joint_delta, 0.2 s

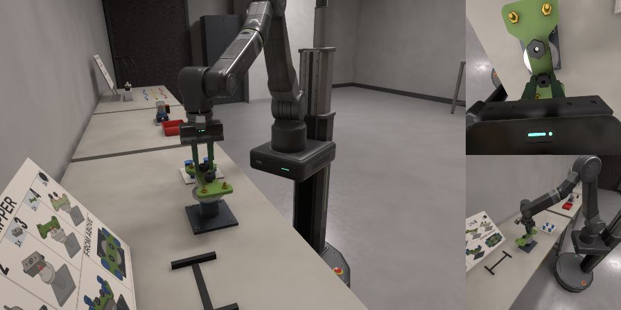R joints -14 40 76 0 64 140, 598 69 1004, 0 0 -100, 81 -59 0, 27. Torso joints 487. Base. Camera 1112 656 1323, -69 -64 -35, -67 74 -5

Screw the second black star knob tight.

R499501500500501715487 B500500500
